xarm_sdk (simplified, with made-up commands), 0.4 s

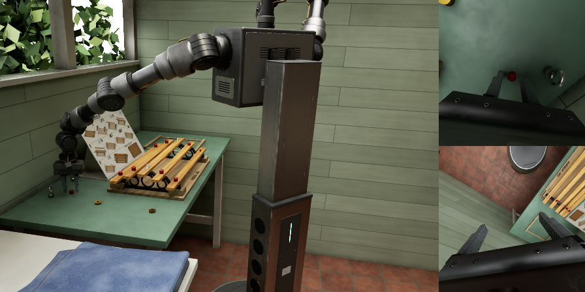R 428 -317 562, 0 0 -100, 0 100 0, 110. L 464 647 8, 0 0 -100, 42 91 0, 36. Base. Camera -1010 917 642, 79 -54 -30, -56 -83 3
right.set_servo_cartesian([428.4, -317.3, 562.3, 180.0, 0.0, 180.0])
right.set_gripper_position(850)
left.set_servo_cartesian([464.2, 646.7, 7.8, -179.9, -0.1, 155.3])
left.set_gripper_position(277)
base.move(0.0, 0.0, 0.0)

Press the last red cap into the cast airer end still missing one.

right.set_servo_cartesian([428.6, -317.3, 562.1, 180.0, 0.1, 180.0])
left.set_servo_cartesian([464.4, 646.7, -1.0, -180.0, -0.1, 155.3])
